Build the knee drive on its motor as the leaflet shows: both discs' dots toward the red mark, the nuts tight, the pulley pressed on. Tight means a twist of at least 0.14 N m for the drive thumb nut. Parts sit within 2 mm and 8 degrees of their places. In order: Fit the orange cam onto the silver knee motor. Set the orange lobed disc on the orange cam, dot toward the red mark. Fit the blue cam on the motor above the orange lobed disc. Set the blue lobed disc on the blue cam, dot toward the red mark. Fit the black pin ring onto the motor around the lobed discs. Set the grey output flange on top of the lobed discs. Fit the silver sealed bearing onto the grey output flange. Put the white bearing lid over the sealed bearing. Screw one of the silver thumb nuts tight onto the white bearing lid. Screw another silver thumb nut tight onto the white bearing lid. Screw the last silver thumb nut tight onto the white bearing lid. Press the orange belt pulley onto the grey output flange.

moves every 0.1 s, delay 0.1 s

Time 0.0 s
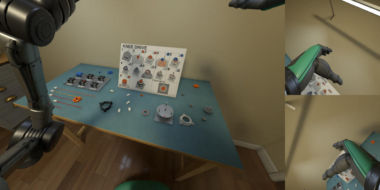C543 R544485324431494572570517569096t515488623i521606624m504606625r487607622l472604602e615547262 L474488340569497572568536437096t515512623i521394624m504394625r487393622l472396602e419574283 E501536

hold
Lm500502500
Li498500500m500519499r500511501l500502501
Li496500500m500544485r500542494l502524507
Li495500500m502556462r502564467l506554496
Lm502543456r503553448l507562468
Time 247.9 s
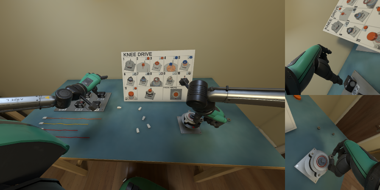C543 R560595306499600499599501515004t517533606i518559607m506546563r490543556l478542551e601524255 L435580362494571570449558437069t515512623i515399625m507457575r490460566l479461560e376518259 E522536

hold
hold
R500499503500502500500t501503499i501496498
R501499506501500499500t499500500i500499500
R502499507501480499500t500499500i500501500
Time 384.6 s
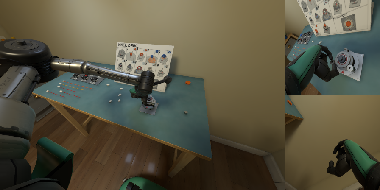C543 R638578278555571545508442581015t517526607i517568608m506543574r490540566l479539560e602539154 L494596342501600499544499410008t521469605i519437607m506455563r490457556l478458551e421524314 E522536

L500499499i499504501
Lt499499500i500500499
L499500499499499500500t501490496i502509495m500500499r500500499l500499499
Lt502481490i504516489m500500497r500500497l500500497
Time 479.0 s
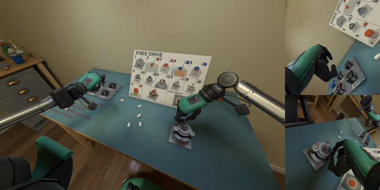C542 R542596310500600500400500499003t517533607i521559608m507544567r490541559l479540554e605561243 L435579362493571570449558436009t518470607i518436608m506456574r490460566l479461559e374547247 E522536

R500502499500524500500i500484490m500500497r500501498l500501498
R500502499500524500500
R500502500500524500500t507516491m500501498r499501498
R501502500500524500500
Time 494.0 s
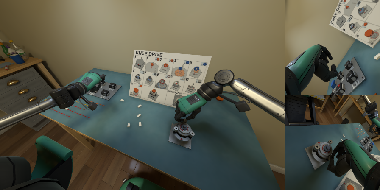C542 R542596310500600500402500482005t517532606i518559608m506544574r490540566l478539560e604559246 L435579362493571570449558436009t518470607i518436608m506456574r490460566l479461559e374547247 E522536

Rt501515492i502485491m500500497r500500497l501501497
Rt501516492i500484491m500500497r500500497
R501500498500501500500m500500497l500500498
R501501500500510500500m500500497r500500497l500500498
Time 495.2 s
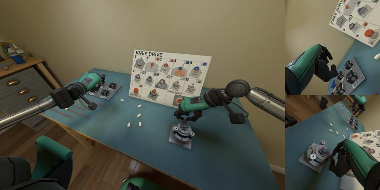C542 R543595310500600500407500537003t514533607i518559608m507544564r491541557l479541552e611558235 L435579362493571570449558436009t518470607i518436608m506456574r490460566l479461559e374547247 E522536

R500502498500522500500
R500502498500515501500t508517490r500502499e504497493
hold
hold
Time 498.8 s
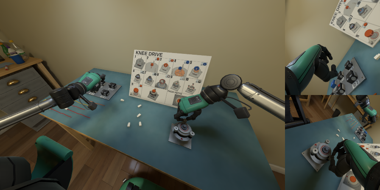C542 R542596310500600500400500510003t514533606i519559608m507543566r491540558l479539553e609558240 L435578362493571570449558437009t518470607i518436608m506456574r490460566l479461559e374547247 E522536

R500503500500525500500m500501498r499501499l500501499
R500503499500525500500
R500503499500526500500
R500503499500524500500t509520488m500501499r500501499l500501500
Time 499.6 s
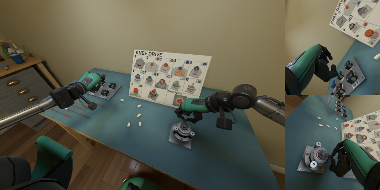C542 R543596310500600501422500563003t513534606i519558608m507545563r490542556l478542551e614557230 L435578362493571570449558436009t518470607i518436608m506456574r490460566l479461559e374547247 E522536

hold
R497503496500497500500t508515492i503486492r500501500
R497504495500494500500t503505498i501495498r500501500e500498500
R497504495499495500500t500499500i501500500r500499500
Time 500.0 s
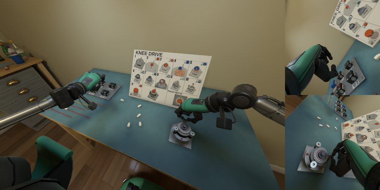C542 R543596310500600500422500562003t513534606i518558608m507545563r490542556l478542551e614557230 L435578362493571570449558436009t518470607i518436608m506456574r490460566l479461559e374547247 E522536

R497504495499497500500t500498500i500501500r500499500
Rt500497501i500502500
Rt501497501i500502500
Rt501496501i500503500
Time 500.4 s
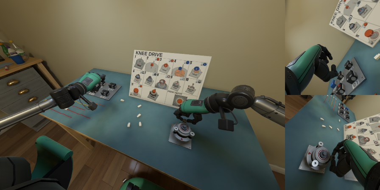C542 R542597309500600500419500558006t512532606i518560608m507545563r490542556l478542551e614557230 L435579362493571570449558436009t518470607i518436608m506456574r490460566l479461559e374547247 E522536

Rt501497500
Rt501499499i499502499m500499502r500500502l500499501
Rt503501499m500499506r500500504
R500500500500496500500t503502500i499500500m500498507r500499503l500498505
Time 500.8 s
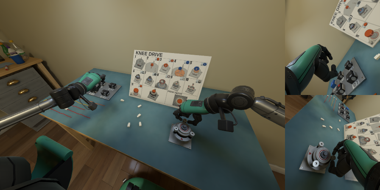C542 R542597309500600500419500558011t513529607i518563608m507545563r490542556l478542551e614557230 L435579362493571570449558436009t518470607i518436608m506456574r490460566l479461559e374547247 E522536

R500499501500477500500t503501500m500499507r500499506l500499504
R500498501500457500500t502501500m500500506
R500498501500447501500r500499504l500500502
R499498501500449501500t501502500i500497500m500500503r500500503l501499504
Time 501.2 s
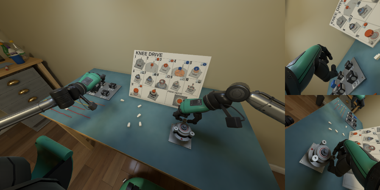C542 R542597309501600500405501530008t516530606i518563608m507543571r490541563l478540556e611558236 L435579362493571570449558436009t518470607i518436608m506456574r490460566l479461559e374548247 E522536

R499498500500467501500t501504500i501495500
Rt501504500i501495500
Rt501499500i501495500
Rt501505497i501494497m500501499r500500499l500500499
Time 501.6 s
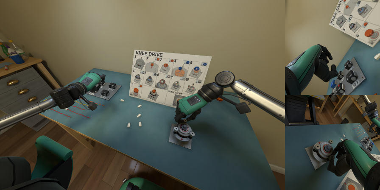C542 R542596309499600500402500482005t517532607i518560608m507543574r490540566l479539560e605558245 L435579362493571570449558436009t518470607i518436608m506456574r490460566l479461559e375547246 E522536

Rt501512493i502488492m500500497r500500497l500500497
Rt502519490i503484489l501500497
Rm500500497r500500497
R500500500500501500500t502519490i504482489m500500497r500500497l501501497
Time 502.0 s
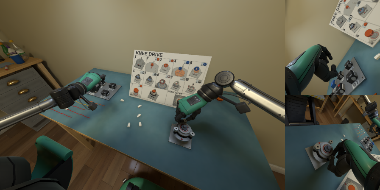C542 R542596309500600500402500482004t518533606i518559608m507543572r490540564l479539558e605558245 L435579362493571570449558436009t518470607i518436608m506456574r490460566l479461559e374547247 E522536

R500501499500509500500i503482488m500500497
R500501499500518499500m500500497r500500497
R500501500500523499500m500500497r500500497l500500498e512498483
R500501500500524500500
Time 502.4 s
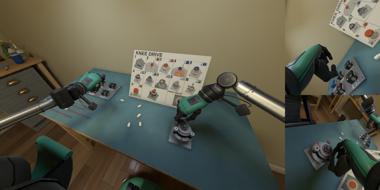C542 R542596309500600500400500495003t516533606i519559608m507543568r491540561l479540554e607559243 L435579362493571570449558436009t518470607i518436608m506456574r490460566l479461559e374548247 E522536

R500502500500525500500m500500497r499501497l500500498
R500502500500525500500
R500502501500525500500
R500502500500524500500t508518490m500501498r500501499l500501499
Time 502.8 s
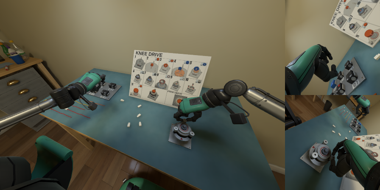C542 R542596309500600500404500529003t513533606i519559608m507543565r490541557l479540552e611558236 L435579362493571570449558437009t518470607i518436608m506456574r490460566l479461559e374548247 E522536

R500502500500524500500
R500502500500523500500
R499501499500515500500m500501499r500501499l500501499
R499501499
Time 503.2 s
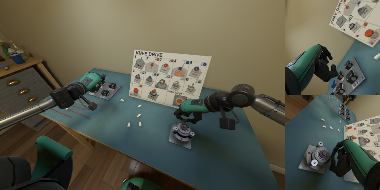C542 R543596310500600500417500556003t512534606i519559608m507544563r490542557l478541551e614557231 L435579362493571570449558436009t518470607i518436608m506456574r490460566l479461559e374548247 E522536

R499501499500502500500t510519489
hold
hold
R498502498500497500500t508514493i502486492
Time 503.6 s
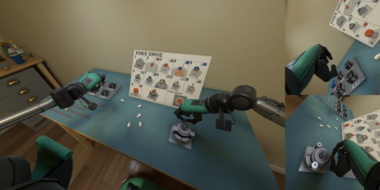C542 R543596310500600500423500563004t512534606i519559608m507545562r490542556l478542551e614557230 L435579362493571570449558436009t518470607i518436608m506456574r490460566l479461559e374548247 E522536

R498503497500495500500t503505498i500495498e501498501
R498503497500495500500t500499500i501500500
Rt500498500i501501500
Rt500497501i501502500
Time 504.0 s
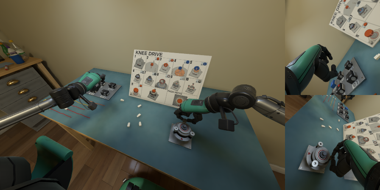C542 R542596309500600500419500559004t512533606i519560608m507545562r490542556l478542551e614556230 L435578362493571570449558436009t518470607i518436608m506456574r490460566l479461559e374547246 E522536

Rt500497501i500503500
R499500500500500500500t500497500i500503500
hold
Rt502500500i499502500m500499504r500500503l500499503
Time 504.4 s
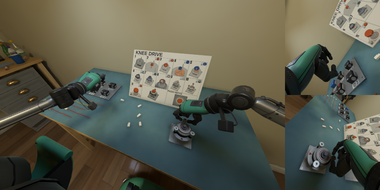C542 R542597309500600500419500558009t512530607i519562608m507545562r490542556l478542551e614556230 L435578362493571570449558436009t518470607i518436608m506456574r490460566l479461559e374547247 E522536

Rt504501500m500498507r500499504
R500498500t505501500m500499508r500498507l501498506
R500492500m500499507l501499503
R503485502501501500500t502498500i499502500r500500503
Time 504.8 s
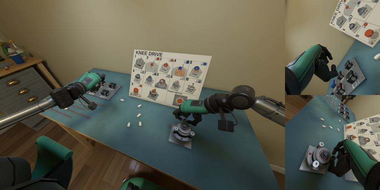C542 R542597309500600500419500558009t515530607i518564608m507543569r490541560l478540554e614556230 L435578362493571570449558436009t518470607i518436608m506456574r490460566l479461559e374547247 E522536

R518483511507507499500t500492500i498508499m499500503r500500502l500500502
R534486520514513498500t498489500i498512499r500500502l500500503
R541493523522518497500t499489500l500500502
R540500522529520497500t499494500m500500501r500500502l500500502
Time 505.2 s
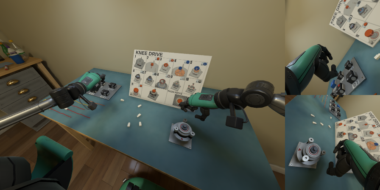C542 R552590315503599514427492568022t516521607i516573608m506543573r490541564l478539558e616554226 L435578362493571570449558436009t518470607i518436608m506456574r490460566l479461559e374547246 E522536

R534503519531519499500t501497500
R529503516530516501500
R531505518528516504500
R537507524527519508500
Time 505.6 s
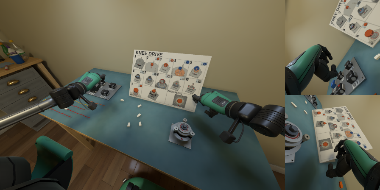C542 R565590323511587548444466576028t516517607i516577607m506543574r490541566l478539559e619556211 L435578362493571570449558437009t518470607i518436608m506456574r490460566l479461559e374547247 E522536

R545510528520522512500
R550512532506524517500
R551511535491524520500
R547508534480523520500
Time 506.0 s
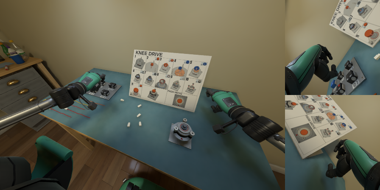C542 R586594337515577562481441578028t516517607i516577607m506543574r490541566l478539559e613570207 L435578362493571570449558436009t518470607i518436608m506456574r490460566l479461559e374547247 E522536

R542508531473521518500
R539509530470521516500
R537510529470520513500
R535513528475518509500
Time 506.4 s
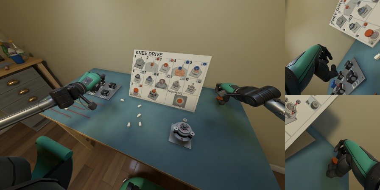C542 R604599349506597525521475594028t516517607i516577607m506543574r490541566l478539559e611566227 L435578362493571570449558436009t518470607i518436608m506456574r490460566l479461559e374547247 E522536

R531514525482515506500
R523512517490510503500
R514508509496505500500
R506504504
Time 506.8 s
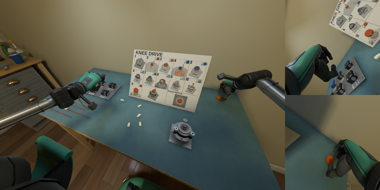C542 R616604356500600501539499592028t516517607i516577607m506543574r490541566l478539559e602561247 L435578361493571570449558436009t518470607i518436608m506456574r490460566l479461559e374547246 E522536

hold
hold
hold
R500501499
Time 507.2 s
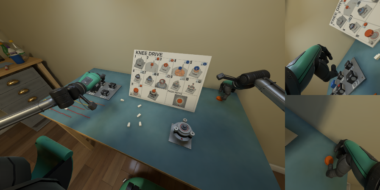C542 R617605357501600502540498592028t516517607i516577607m506543574r490541566l478539559e601561249 L435578362493571570449558436009t518470607i518436608m506456574r490460566l479461559e374547247 E522536

R501503499
R502504499
R502505499
R502504499
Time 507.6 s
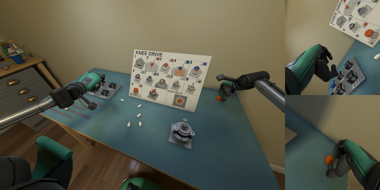C542 R617606357501600501539498592028t516517607i516577607m506543574r490541566l478539559e601561249 L435578362493571570449558436009t518470607i518436608m506456574r490460566l479461559e374547247 E522536

R503504499
R503504499
R502505499
R501504500
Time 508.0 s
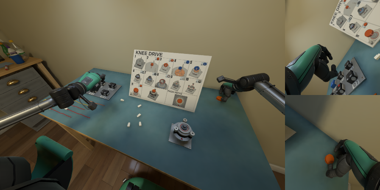C542 R618608357501600502540498592028t516517607i516577607m506543574r490541566l478539559e601562249 L435578362493571570449558436009t518470607i518436608m506456574r490460566l479461559e374547247 E522536

R501504500
R501505499
R501505499
R500505500
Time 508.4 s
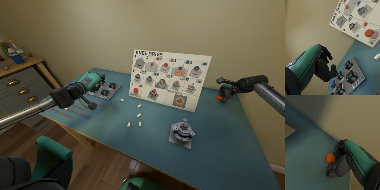C542 R619610356501600501540498592028t516517607i516577607m506543574r490541566l478539559e600562249 L435578362493571570449558436009t518470607i518436608m506456574r490460566l479461559e374547247 E522536

R499505500
R500505500
R500505500
R500505500
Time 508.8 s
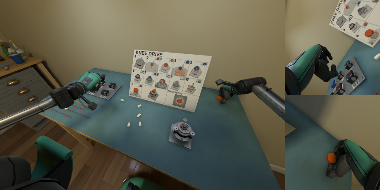C542 R619612357501600501540498592028t516517607i516577607m506543574r490541566l478539559e600563249 L435578362493571570449558436009t518470607i518436608m506456574r490460566l479461559e374547247 E522536

R500505500
R500500500
hold
hold
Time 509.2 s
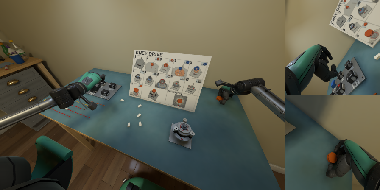C542 R619613357501600501540498592028t516517607i516577607m506543574r490541566l478539559e600563249 L435578362493571570449558436009t518470607i518436608m506456574r490460566l479461559e374547247 E522536

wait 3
Rt499501500i500498500
R500500499t500505500i500495500
hold
Rt501505500i501495500
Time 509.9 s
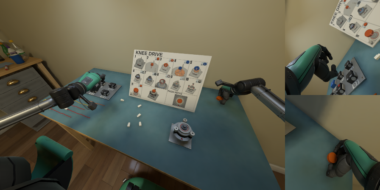C542 R619613356501600501540498592024t516519607i516574607m506543574r490541566l478539559e600564249 L435578362493571570449558436009t518470607i518436608m506456574r490460566l479461559e374547247 E522536

R500500500500501501500i501495500
Ri501495500
R500500500500500500500t500498500i500499500
Rt500501499i500498499m500500499r500500499l501500499
Rt500505498i500495498m500500497r500500497l501500497
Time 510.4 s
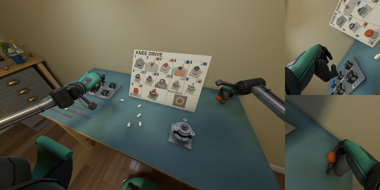C542 R619613356500600501540499591019t517522607i517569608m506543574r490541566l478539559e600564249 L435578362493571570449558436009t518470607i518436608m506456574r490460566l479461559e374547247 E522536

R500499499t500508498i501493497
R498492497m500500497r500500497
R496483495t501508498i502491497m500500497r500500497l500500498
R489475485500496500500i501491498m500500497l500500498
